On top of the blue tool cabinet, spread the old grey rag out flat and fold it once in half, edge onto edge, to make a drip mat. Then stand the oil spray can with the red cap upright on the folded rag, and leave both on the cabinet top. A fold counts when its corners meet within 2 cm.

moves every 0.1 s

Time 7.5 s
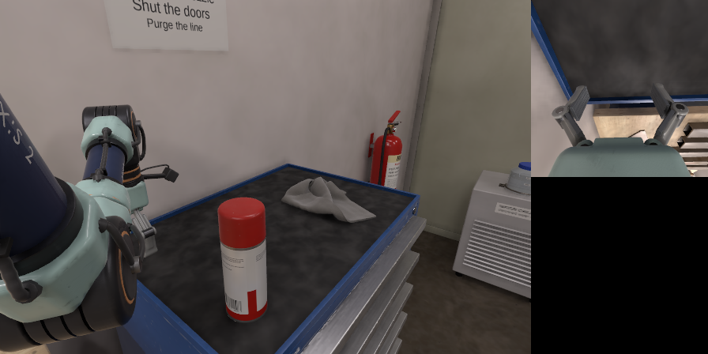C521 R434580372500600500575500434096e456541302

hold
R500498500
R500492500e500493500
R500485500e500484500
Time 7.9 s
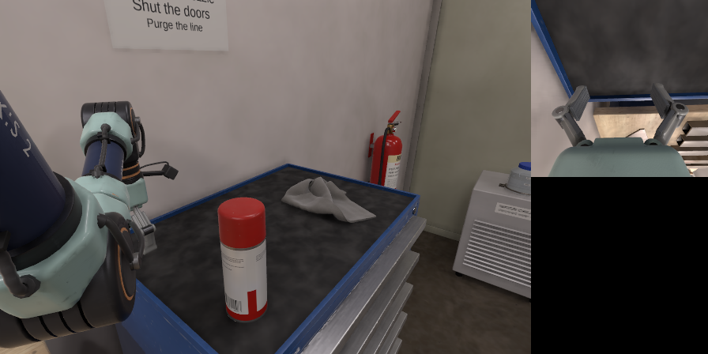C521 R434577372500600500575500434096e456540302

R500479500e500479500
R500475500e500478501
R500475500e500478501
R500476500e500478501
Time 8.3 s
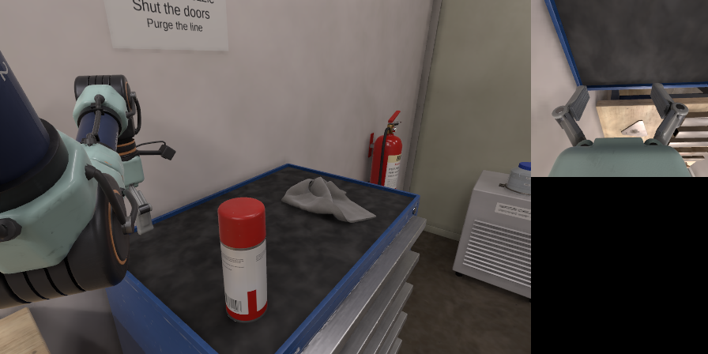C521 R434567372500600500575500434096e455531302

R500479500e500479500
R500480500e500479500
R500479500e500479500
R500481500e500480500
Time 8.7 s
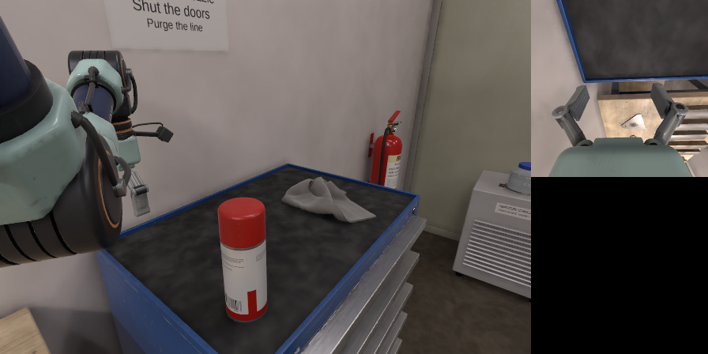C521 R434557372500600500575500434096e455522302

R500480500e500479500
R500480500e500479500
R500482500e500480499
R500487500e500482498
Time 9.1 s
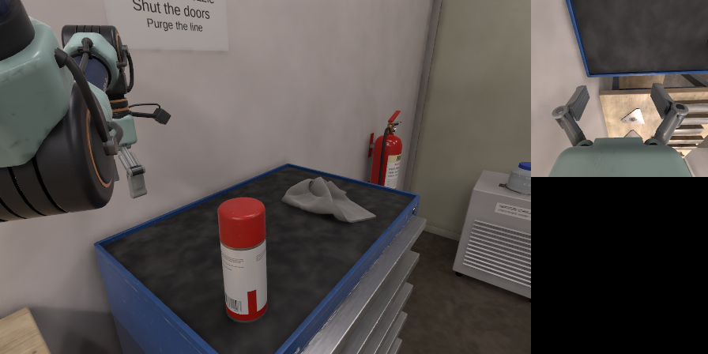C521 R434549372500600500575500434096e455513302

Re500490499
hold
hold
hold
hold
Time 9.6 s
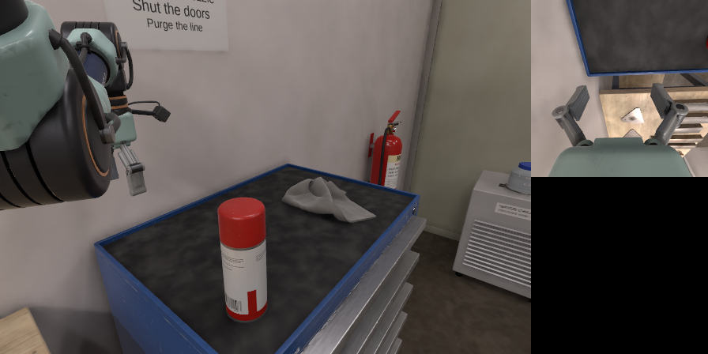C521 R434549372500600500575500434096e456510301

R512499502501500500500
R526499504502500500500
R541499506
R549498508
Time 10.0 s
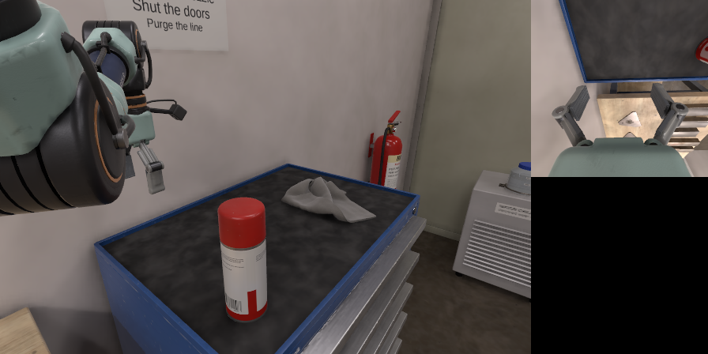C521 R444549374500600502575501434096e459511301

R553498509
R554499508
R555500507499500499500
R554500506
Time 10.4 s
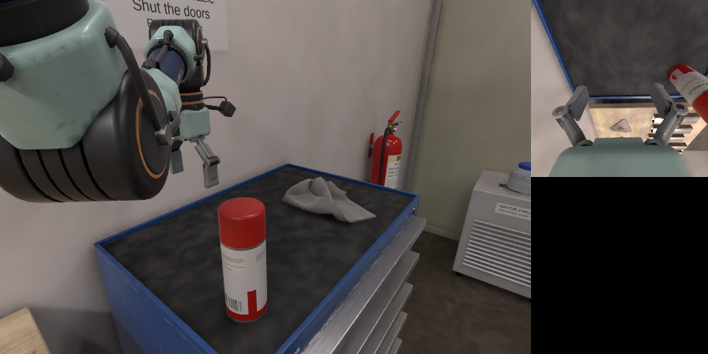C521 R467548378499600501575501434096e467510304

R555501505499500499500
R555503503499499499500
R556504501500498499500
R555505500500497499500
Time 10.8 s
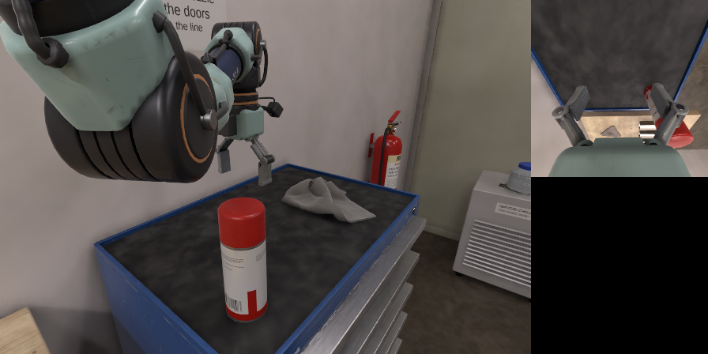C521 R491549380499600500576501435096e476508307

R556506499500496499500
R554507498500496499500
R553507496500496499500
R555508496500496499500
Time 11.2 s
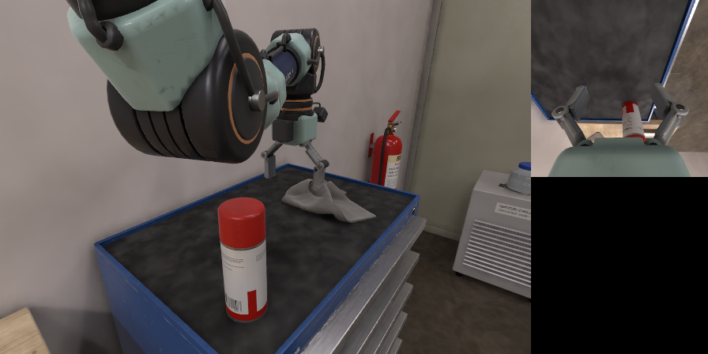C521 R515552380499600500580500440096e487504310

R551508497501496499500
R548507497501496499500
R535505498500497499500
R523503499500498499500
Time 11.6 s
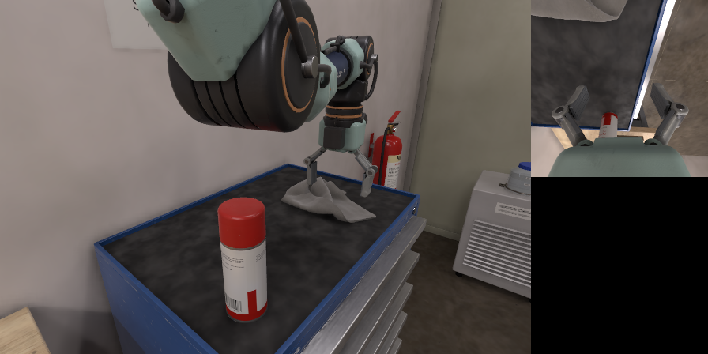C521 R535556379499600500583500444096e496499313

R511501499
hold
hold
hold
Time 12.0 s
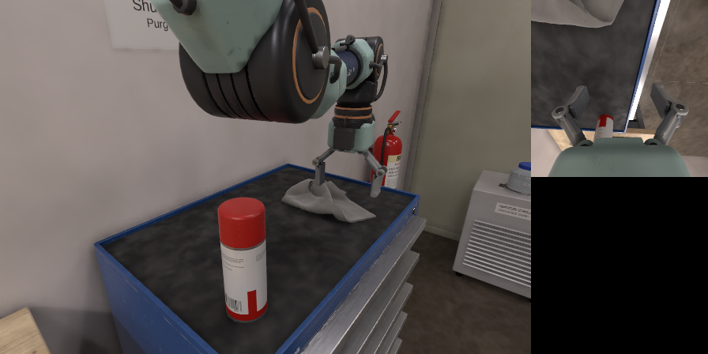C521 R537556379500600500583500445096e498498313

B500501500
B503508500
B509521500
B516534500
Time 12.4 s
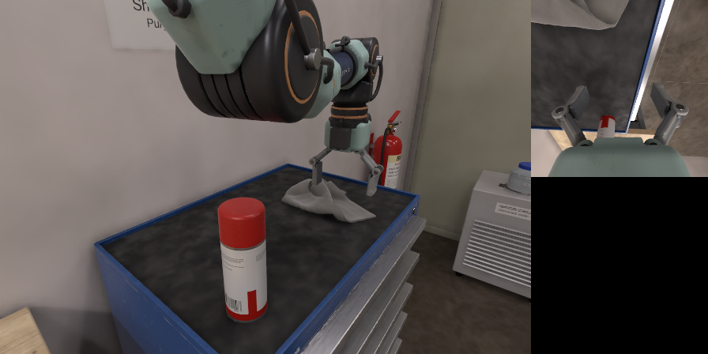C521 R536556382500600500583500445096e496498317

R499500502 B521545500
B522550501
B522550501
B520545500
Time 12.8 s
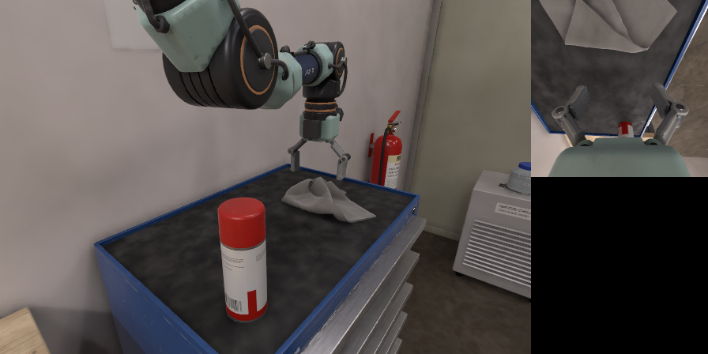C521 R526556403500600500584500445096e487498338

B516536500
B510519500
hold
hold
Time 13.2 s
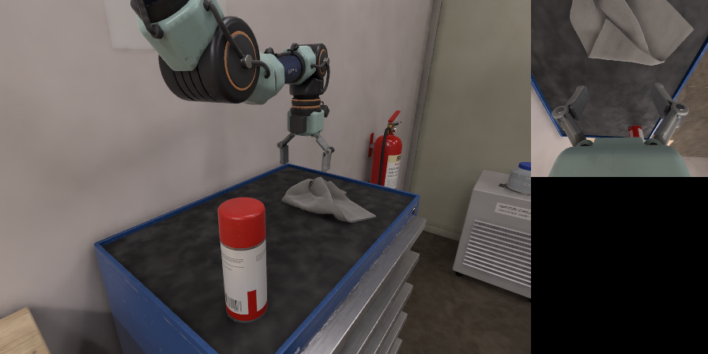C521 R522556413500600500584500445096e483498348

hold
hold
hold
R510505498502501499490
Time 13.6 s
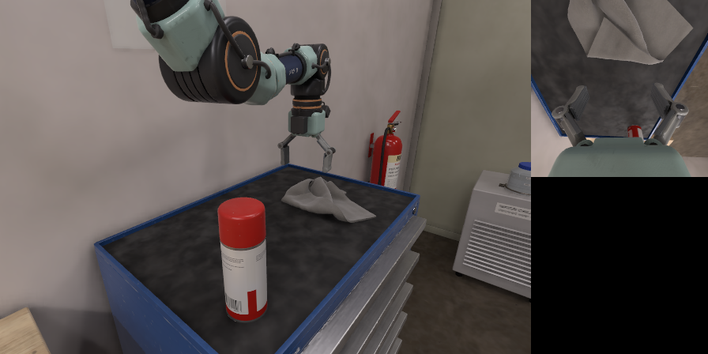C521 R522556413500600500584500445096e483498347

R521511496505503497471
R532516493507505495500
R539519493508506494464
R543520492509506492500
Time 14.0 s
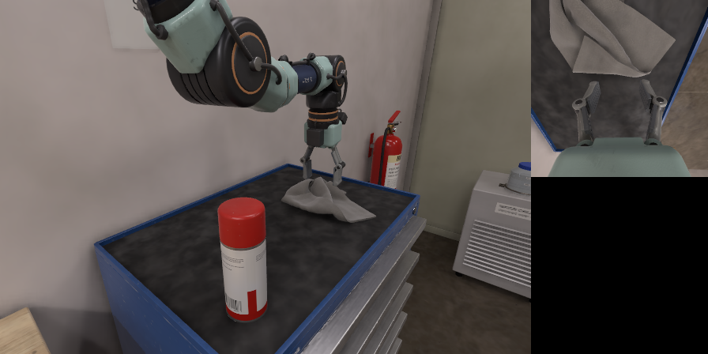C521 R534562411506599508580501440057e487498344

R543520492509506492481
R534520493506505494500
R527518496503504496500
R518518498502502498500
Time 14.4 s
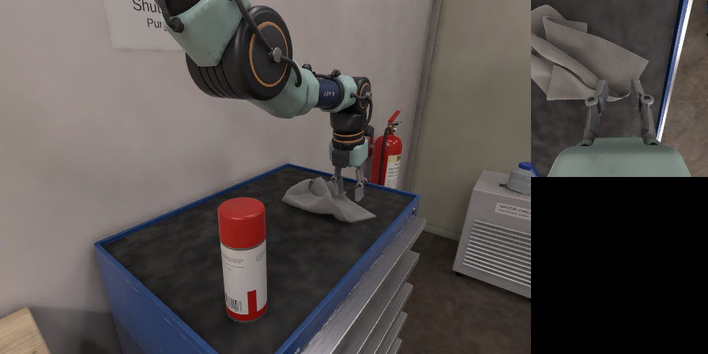C521 R549571409514598516575500434038e493495343

R513518500502501498500
R509518501504500495500
R507516501506500494500
R503511499504500496500
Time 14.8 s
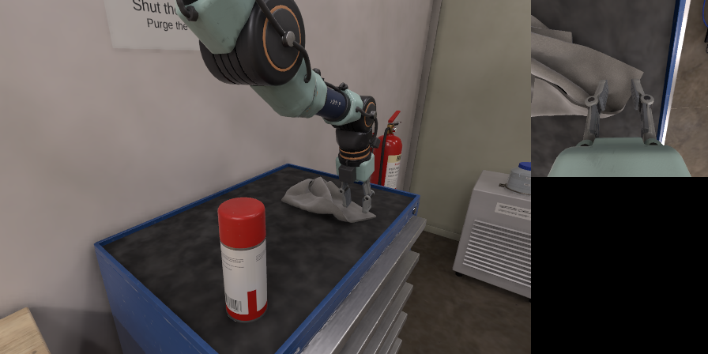C521 R554579409519596521575500434038e496493344

hold
hold
hold
hold
R500501500
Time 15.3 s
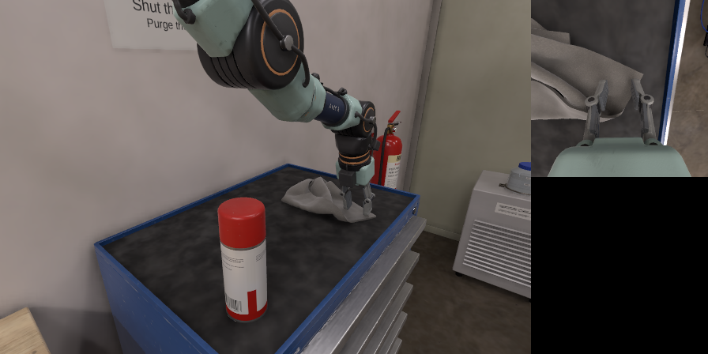C521 R554580409520595523575500434038e495493344

R500502501
hold
R501501501
R501502500
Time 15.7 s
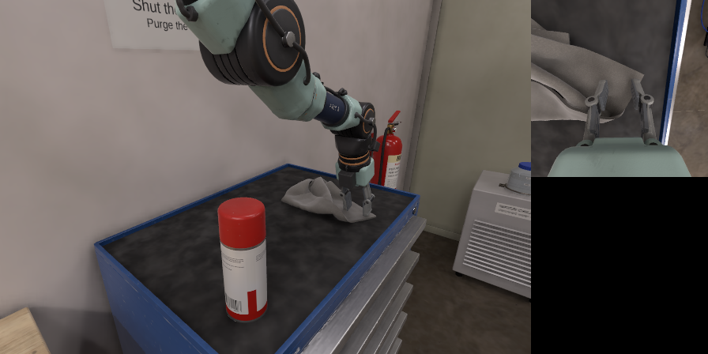C521 R554580409520595523575500434038e496492345

R501502500
R500502500
R500501501500500500485
R501501501
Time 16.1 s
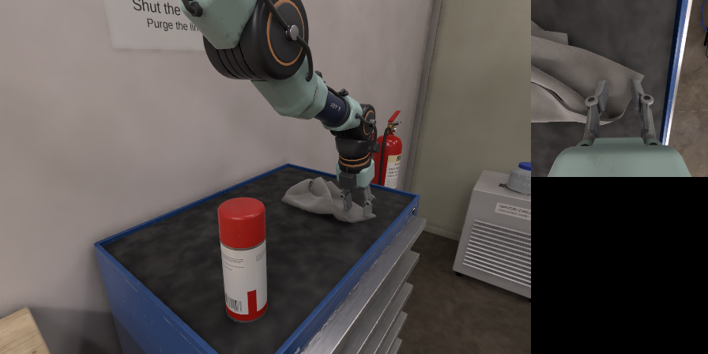C521 R554581409520595523575500434036e497491346

R501500501500500500490
R501500500500500500490
R499502499500500500490
R499502499500500500490
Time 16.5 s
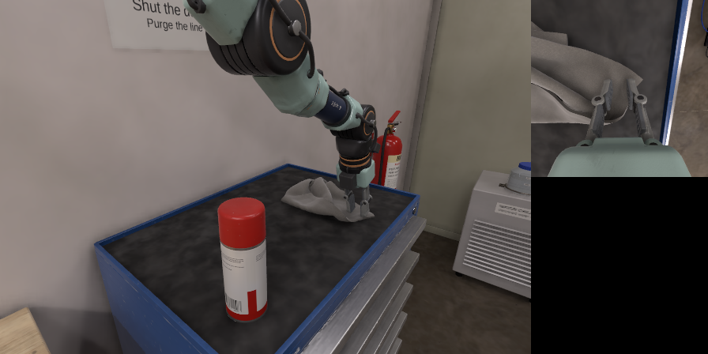C521 R555581409520595523575500434019e498490346

R499502499500500500491
R500502500500500500492
R500502501500500500493
R500502501
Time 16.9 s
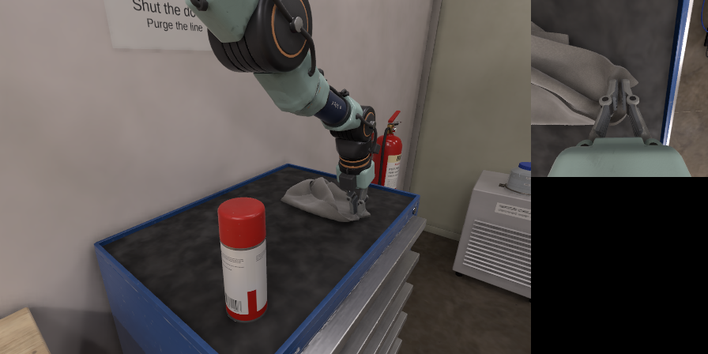C521 R555582410521595523575500434005e498488347

R500502500500500500495
hold
hold
hold
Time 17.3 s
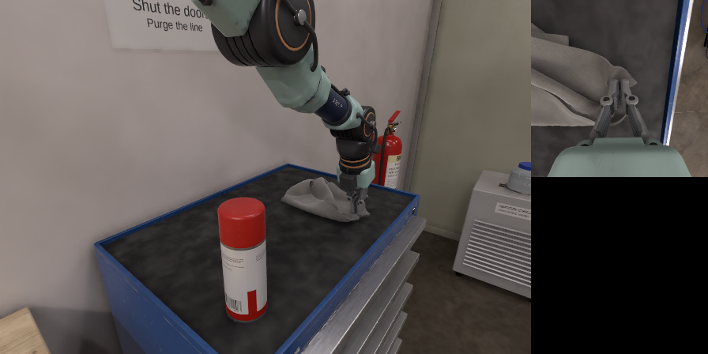C521 R555582410521595523575500434003e499487348

R492501489498503503500
R485500477495506507500
R478500465492508510500
R476498461489510512500
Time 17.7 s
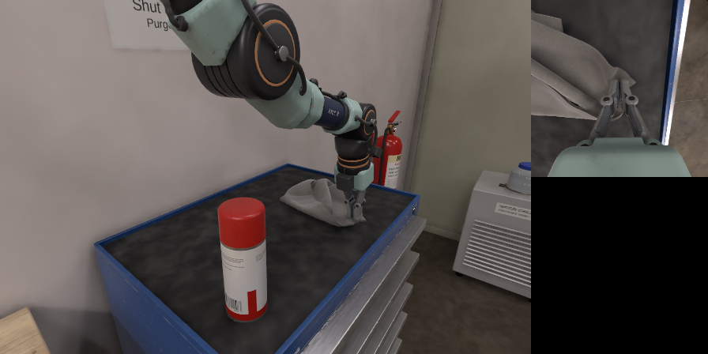C521 R550581401514598515570501428003e493498340

R471498459489512513500
R469497460490515512500
R465499462493520508500
R463500466497524504500
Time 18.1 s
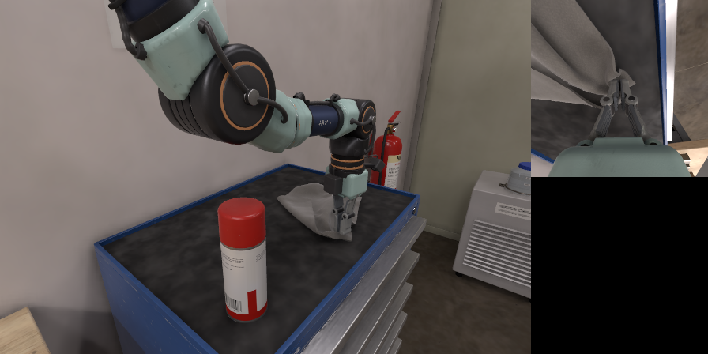C521 R538580384501600501552500415003e484507330

R459501469499525502500
R457501473499526501500
R453501480499525501500
R452501486499524501500
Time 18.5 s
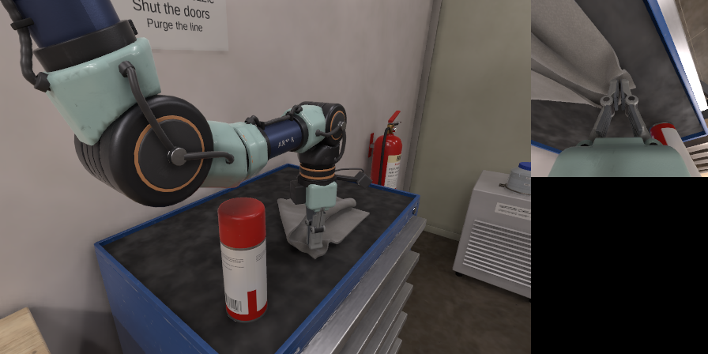C521 R519580372500600500517500402003e469517315

R451501491500522501500
R449501494500522501500
R450501496500521500500
R449501496500520500500
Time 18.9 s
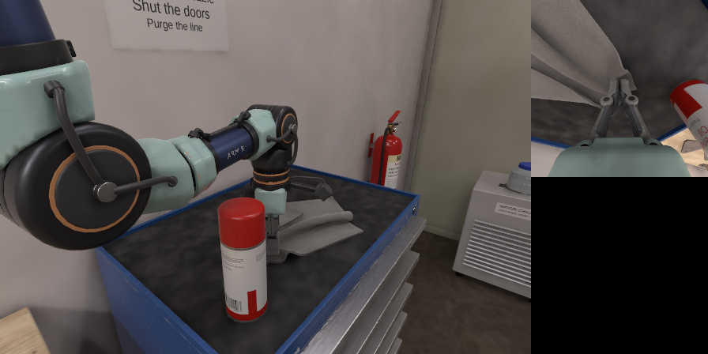C521 R499581369501600500485500401003e457520304

R450501495500516501500
R451501494500513501500
R453501494500512501500
R455501493500512501500
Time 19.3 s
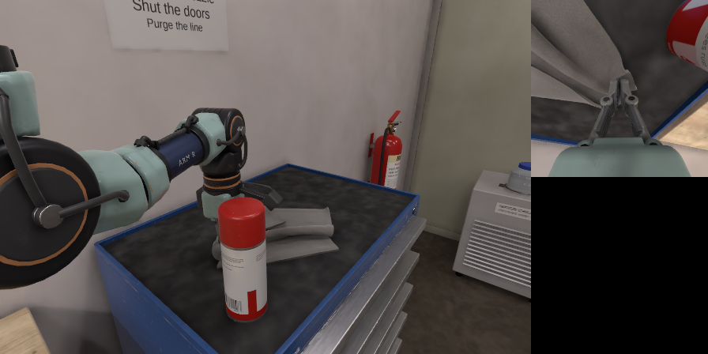C521 R478581366501600500465500406003e452520294

R462501494501510501500
R472501495501507501515
R486499498
R495498500500501501533
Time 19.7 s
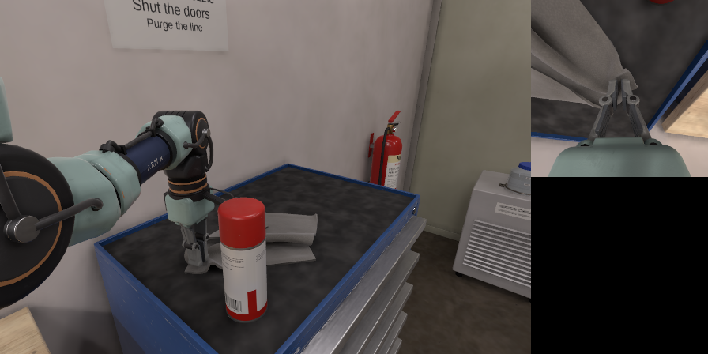C521 R466581364501600500456501410009e451520288

R499497500
R500494500
R501484501500497501500
R503473503500492501500
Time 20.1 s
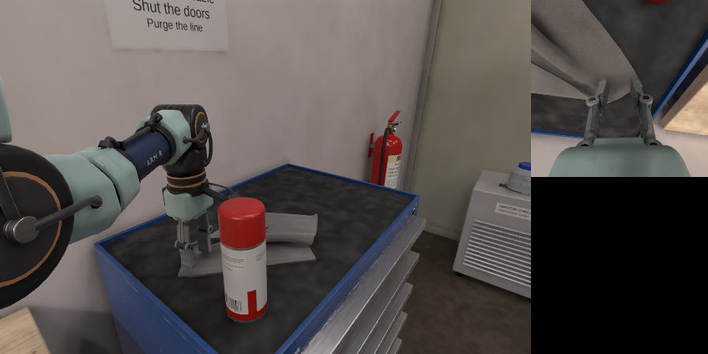C521 R466577364500600500457500410036e451520288

R507468506500482500500
R510468508499473500500
R513470510499466500500
R514473511500463499500
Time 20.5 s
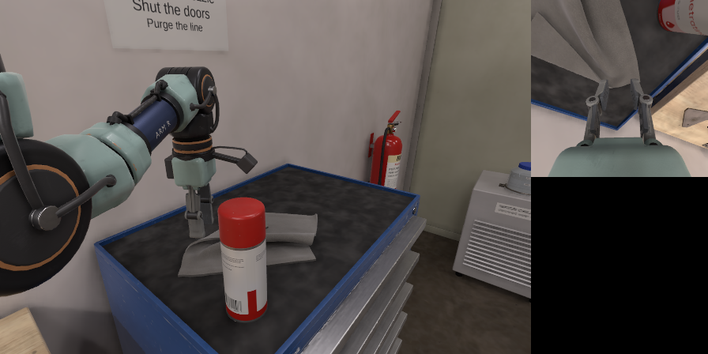C521 R470564367500600500492500400036e452520294

R514474512503461498500
R514474512505462496500
R514476511506464495500
R513477510506467494500
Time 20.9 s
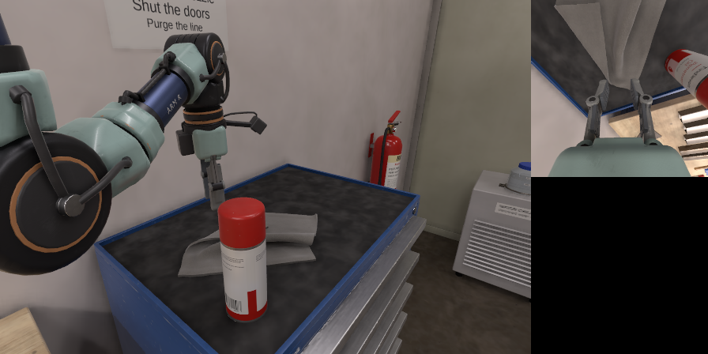C521 R476553372503600508546506412036e453520298

R510483508505475495500
R506489505503483496500
R503495503502491498500
hold
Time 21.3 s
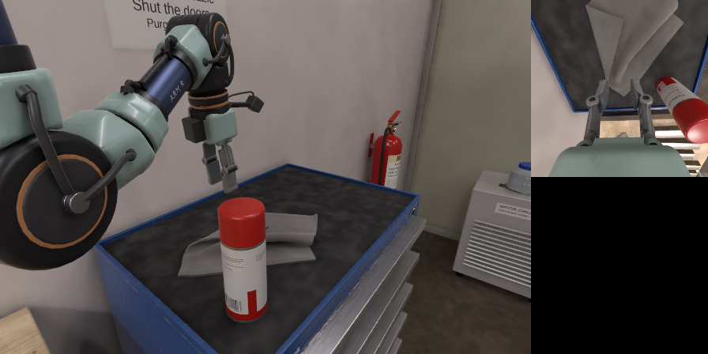C521 R478547375505599515569507428036e453520299

R500500500
hold
R502501501499500500493
R510508505498498500500
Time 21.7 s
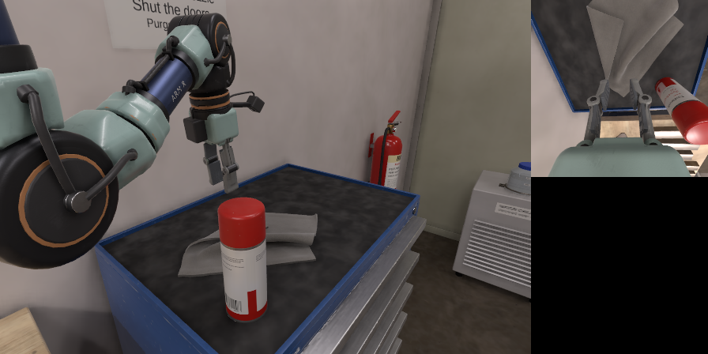C521 R479548375505599514570507429030e453520300

R520516511496495500482
R530523516494492500500
R537528520493490501483
R539531521493489502500
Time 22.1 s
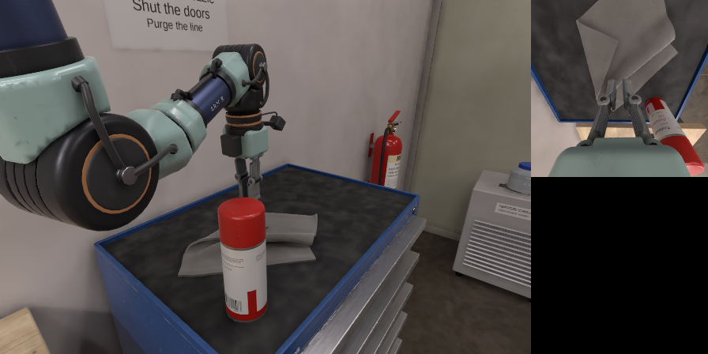C521 R492559383502600505578502437005e459519310

R538531520494490502490
R532536518496493501500
R522538513498496500500
R511535507
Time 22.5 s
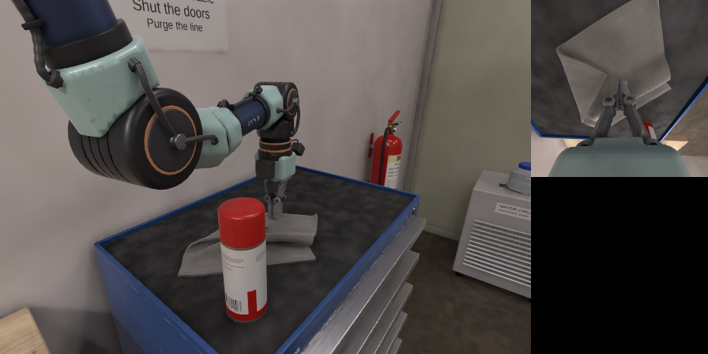C521 R504574390499600499583500445000e467515323

R504527505
R492519509
R482511517
R475504522
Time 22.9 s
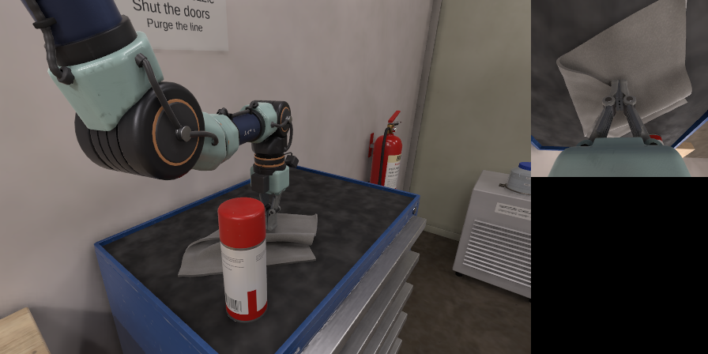C521 R499582395500600499583500445000e467514326

R472500525
R470498526
R468497528
R467497529
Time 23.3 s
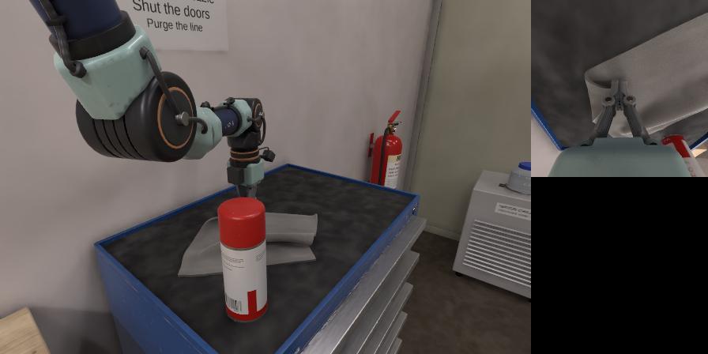C521 R485581406500600499583499445000e464512333

R467495530
R468492530
R473489527
R495480517
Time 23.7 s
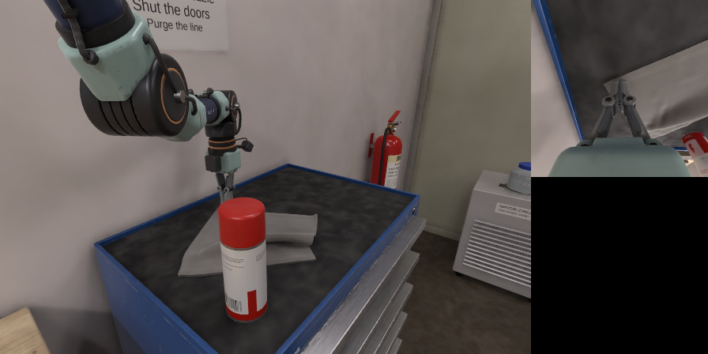C521 R473577418500600500583499445000e460507342

R522473503
R541479489501501501500
R548490480500502500500
R551497475499502500500
